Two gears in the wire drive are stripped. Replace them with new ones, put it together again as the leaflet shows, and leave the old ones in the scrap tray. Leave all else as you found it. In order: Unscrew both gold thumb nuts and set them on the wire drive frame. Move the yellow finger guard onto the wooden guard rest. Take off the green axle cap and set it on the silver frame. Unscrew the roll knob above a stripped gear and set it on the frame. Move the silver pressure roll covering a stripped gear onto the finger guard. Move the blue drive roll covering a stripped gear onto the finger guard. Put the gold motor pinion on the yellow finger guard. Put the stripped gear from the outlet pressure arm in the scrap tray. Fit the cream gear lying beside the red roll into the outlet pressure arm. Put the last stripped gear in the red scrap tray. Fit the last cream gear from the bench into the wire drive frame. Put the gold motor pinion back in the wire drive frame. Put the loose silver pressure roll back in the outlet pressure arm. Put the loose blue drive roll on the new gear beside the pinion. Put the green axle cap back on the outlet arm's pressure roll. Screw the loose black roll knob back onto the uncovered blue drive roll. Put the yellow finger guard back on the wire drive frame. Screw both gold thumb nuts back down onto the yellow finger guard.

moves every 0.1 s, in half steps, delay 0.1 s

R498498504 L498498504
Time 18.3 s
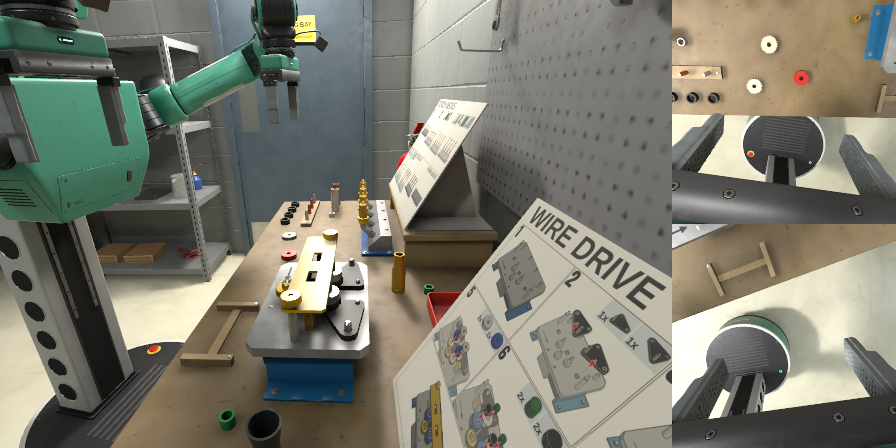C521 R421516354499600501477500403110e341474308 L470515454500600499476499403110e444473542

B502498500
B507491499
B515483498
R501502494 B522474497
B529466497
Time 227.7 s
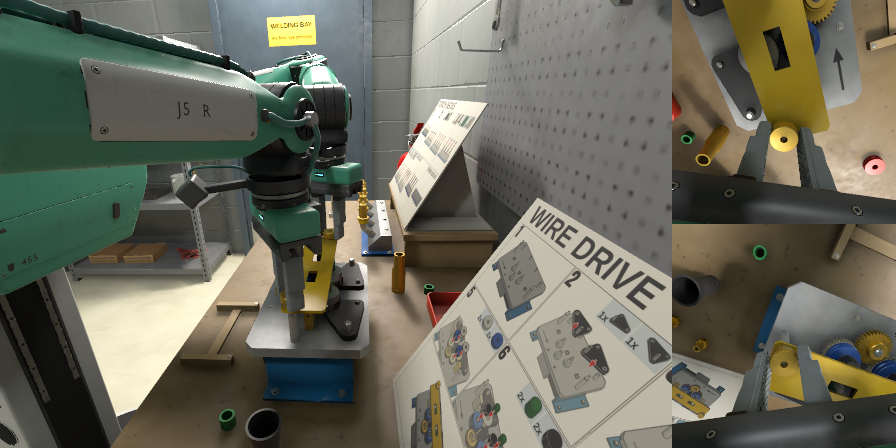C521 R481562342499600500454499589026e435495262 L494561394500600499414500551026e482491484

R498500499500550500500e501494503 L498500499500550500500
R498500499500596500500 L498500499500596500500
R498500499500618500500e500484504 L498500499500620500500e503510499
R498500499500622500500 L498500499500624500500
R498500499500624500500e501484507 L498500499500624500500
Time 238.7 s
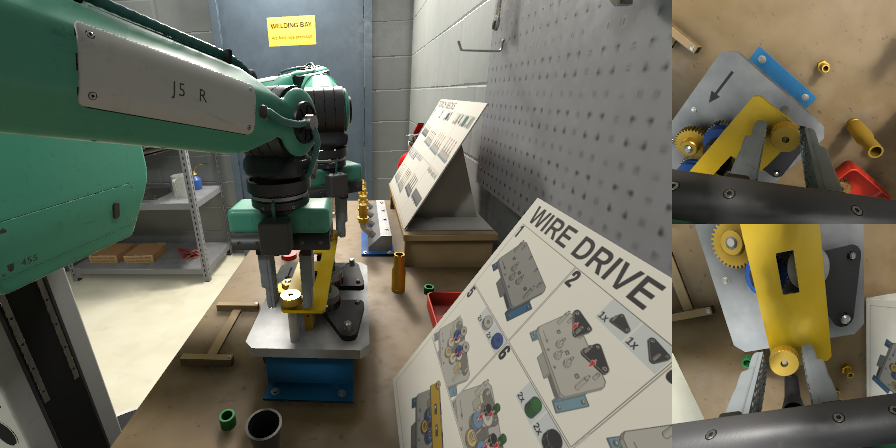C521 R481563342499600500600501504034e434487265 L494562393500600500583500555033e483498484

R498498499500376500500 L498498499498378499500
R498498499501376498500e502518496 L498498499499376497500
R498500499500376500500 L497498501501374498500
R497498501500376500500e504518497 L497498501500374500500e500488496
R497498501500384500467 L498498499500384500467
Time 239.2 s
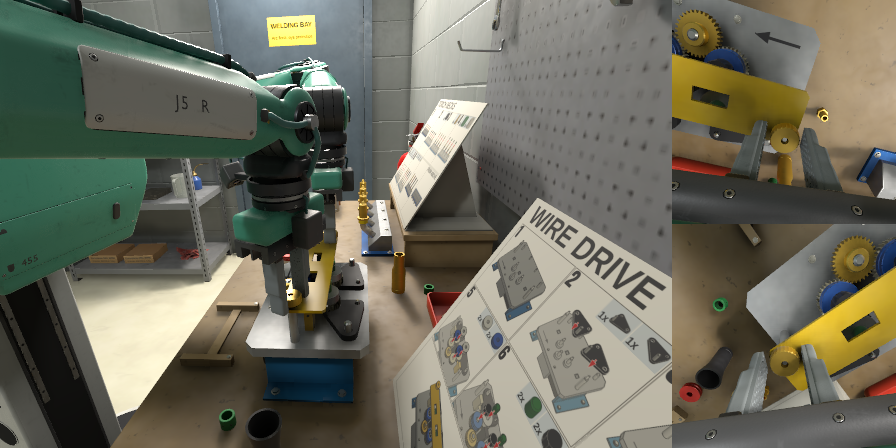C521 R481563342499600500540500592034e434492263 L493562393500600499486501599033e483495484

R498498499501426498500 L498498499500426500500
R498500499501470498500
L498498499500496500500
R498500499500508500500 L498498499500508500500
R498500499500552500500e502492505 L498498499500550500500
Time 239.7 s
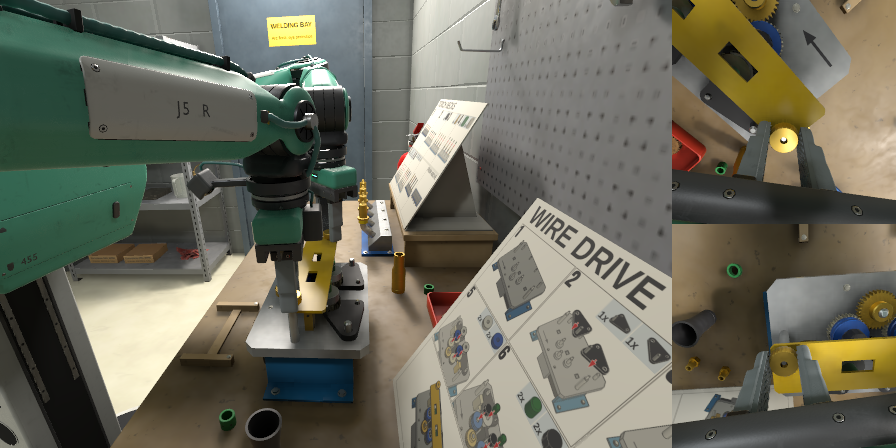C521 R481563342499600501497499600025e434494263 L493562394500600500446500584026e483493484

R498500499500596500500 L498498499500596500500
R498500499500620500500e500484504 L498498499500620500500e502508496
R498500499500622500500 L498498499500622500500
R498500499500624500500e498482504 L499498497500622500500
R496500498500624500500 L499498497500624500500
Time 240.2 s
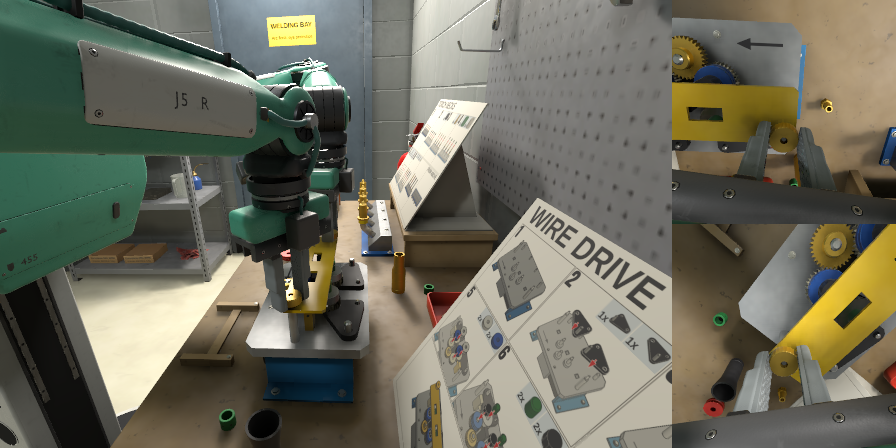C521 R481563342499600501576500565025e434491264 L493562394500600499531501595026e483495484

R496500498500624500500e499480506 L497498496502626501500e504510497
R496500498500624500500 L497498496502624501500
R496500498500624500500e500480509 L497498496500624500500
R496500498500624500500 L497498496500624500500
R496500498500624500500e500478509 L497498496499624502500e502506496
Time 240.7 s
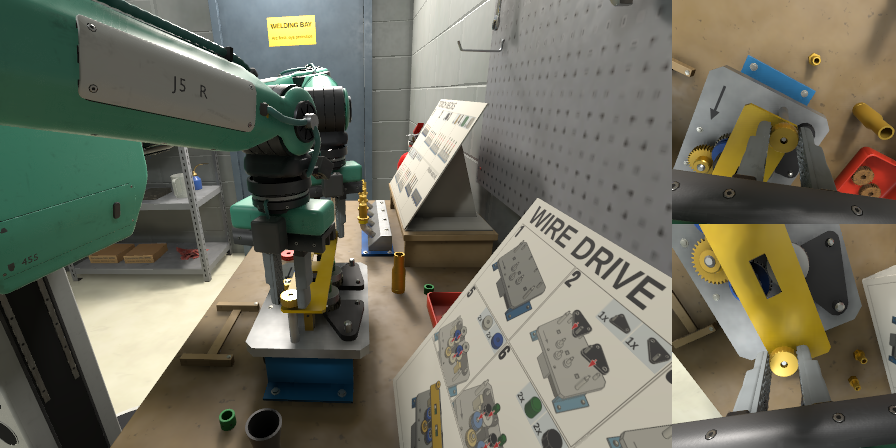C521 R481563342499600500591501459025e434486265 L494562394500600500599500512026e483498485

R496500498500624500500 L496498495499624502500
R496500498500624500500e499476511 L496498495499626502500
R496500498501624498500 L496498495502624501500
R496500498501626498500e497474514 L496498495502626501500
R496500498500624500500 L495498497501624503500e503508495
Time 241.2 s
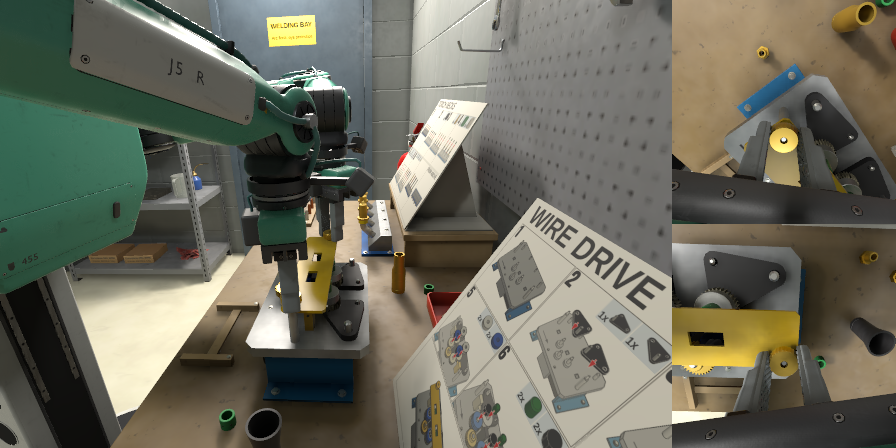C521 R481563342500600500502500400025e433479267 L494562394501600500554500416026e484500485

R496498498500624500500 L495498497501624503500
R496498498500624500500e498472517 L495498497501624503500
R496498498501624498500 L495498497502624501500
R496498498501624498500e498468521 L495498497502624501500e503504495
R496498498500626500500 L495498497502626501500
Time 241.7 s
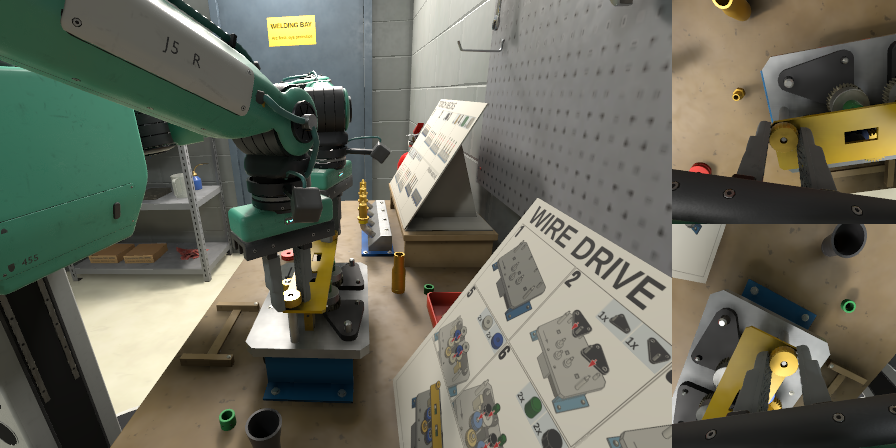C521 R481563342500600500411500453025e432471272 L494562394500600500449500414027e484503485

R496498498500618500500e498466526 L496498498500618500500
R496496498501578498500 L496496498500576500500
R498494499501532498500 L496494498
L496494498500508500500
hold
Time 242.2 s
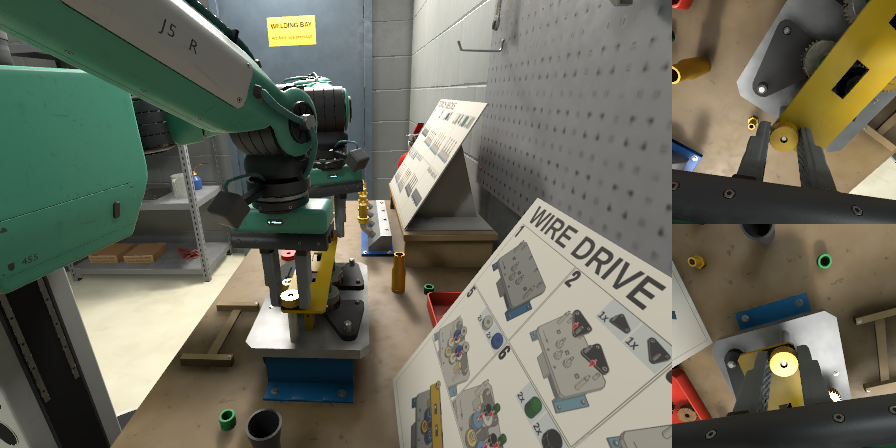C521 R481563342500600500402500518025e431465276 L494562394500600500407500464026e484503485

hold
R498492499500502500512 L496494498500502500511
hold
L496494498
hold
R498492499 L498492499
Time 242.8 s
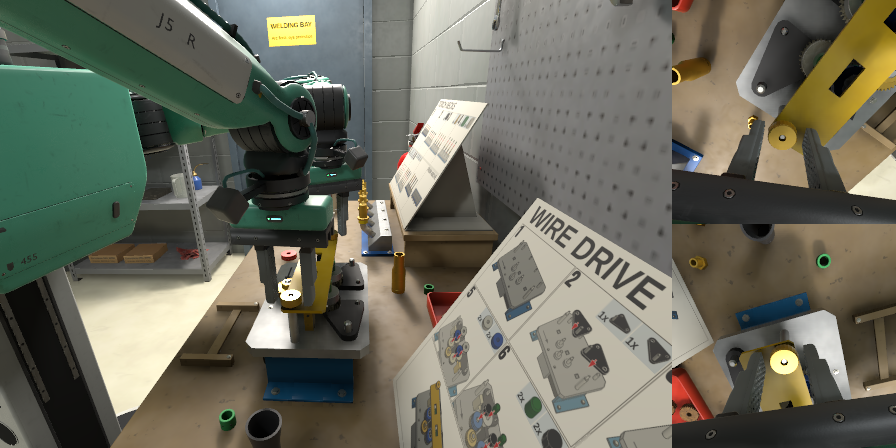C521 R481562342500600500402500519037e431464276 L493561394500600500406500465037e484503485

R496476498 L498480499
R491452491 L494458503
R482428479 L487436511
R470420458500500500523e445468463 L476430528500500500523e482468527
R457428435e429472445 L461438550e471472548
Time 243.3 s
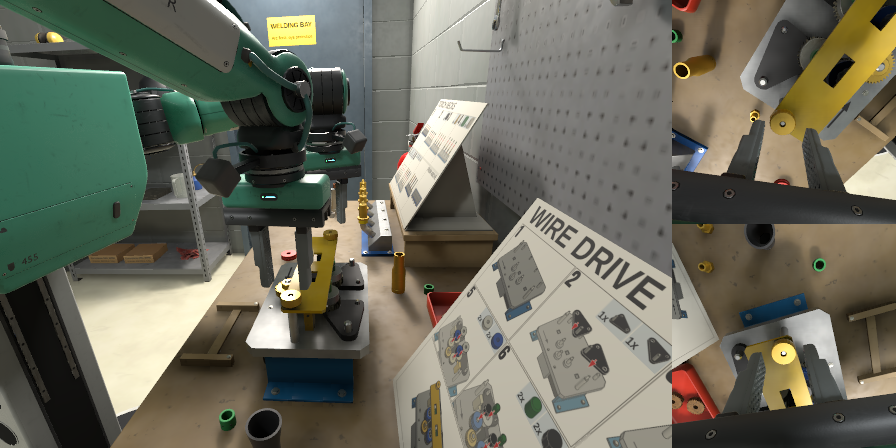C521 R480553340500600500402500519037e426461273 L493554395500600500406500465037e483500486

R451444425e426484439 L450448566
R454454431 L445454571
R466466449 L451460565
R477478466 L460468556
R488488480 L469476543
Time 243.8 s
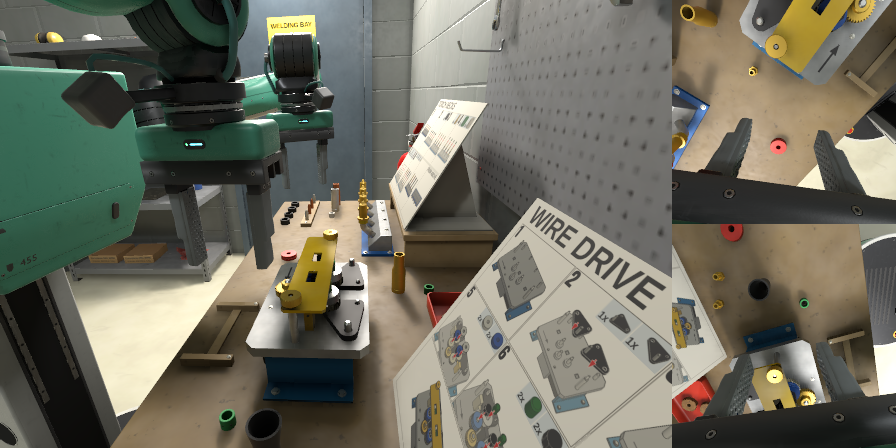C521 R470539324500600501402500519060e408456260 L481540410500600499406500465060e473495501

L479484527
L488490514
hold
hold
hold
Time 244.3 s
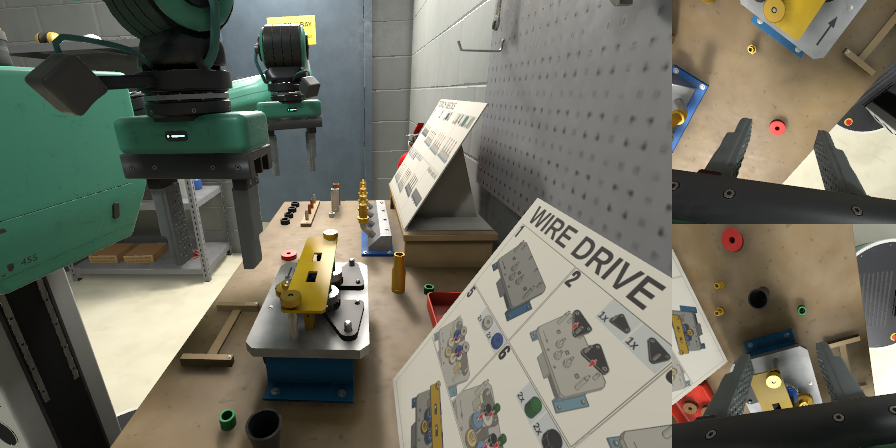C521 R469538321500600500402499519060e406456258 L477537417500600500406500465060e469495507

hold
hold
hold
hold
hold
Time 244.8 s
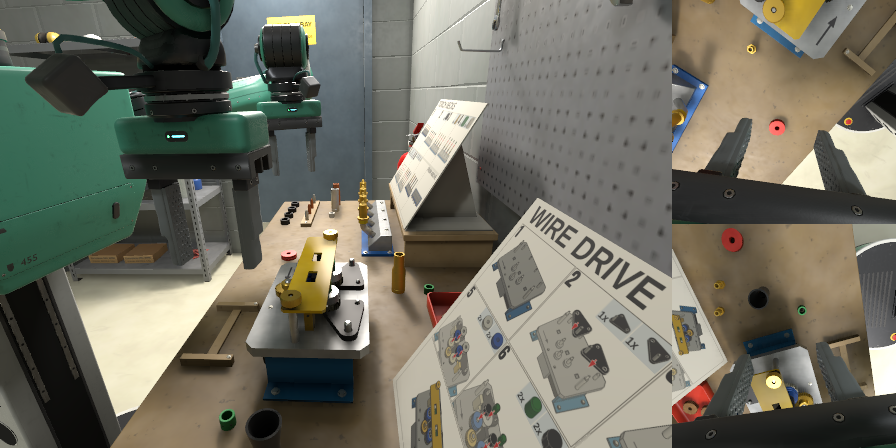C521 R469538321499600500402499519060e406456258 L477537417500600500406500465060e469495507

hold
hold
hold
hold
hold
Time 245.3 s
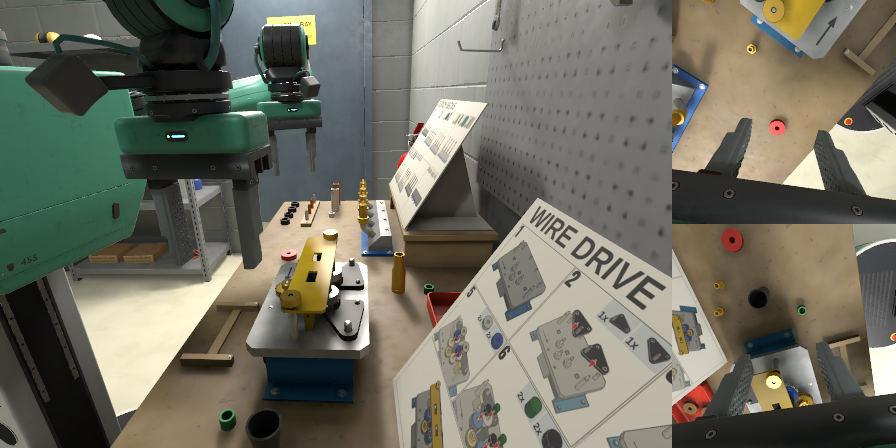C521 R469538321499600500402499519060e406456258 L477537417500600500406500465060e469495507

done
